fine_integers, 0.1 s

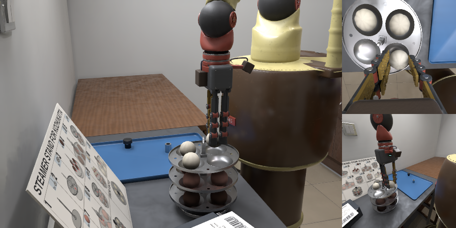R 395 227 179, 0 -1 -100, -17 -99 2, 38. Camera 799 912 490, -37 -88 -31, -92 39 -2
39515,22700,17858,31150,-2681,-57,3841

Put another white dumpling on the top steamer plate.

39613,23216,16079,31268,-2695,29,3379
